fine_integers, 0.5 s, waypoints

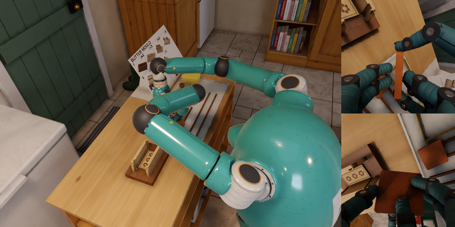R 523 -54 985, -14 17 -97, -22 -97 -14, 54, tips 0 -37 146, 12 27 145, -12 42 147. L 499 -54 996, 63 0 -77, 72 -36 59, 16, tips 0 17 145, 12 -16 147, -12 -16 147. Base. Camera -61 648 1855, 44 -57 -69, -83 -56 -7
52252,-5378,98510,-29595,3083,2428,5405,0,-3671,14567,1152,2722,14525,-1151,4168,14677,49934,-5394,99620,21794,14990,7807,1597,0,1673,14529,1152,-1636,14680,-1151,-1632,14680,0,0,0

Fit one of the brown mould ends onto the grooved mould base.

52157,-5428,98449,-29653,2989,2271,3827,0,-2711,14441,1151,2669,14513,-1152,2583,14481,50100,-5282,99420,21593,15017,7813,0,0,1035,14417,1151,-592,14556,-1152,-586,14556,8,-55,-5
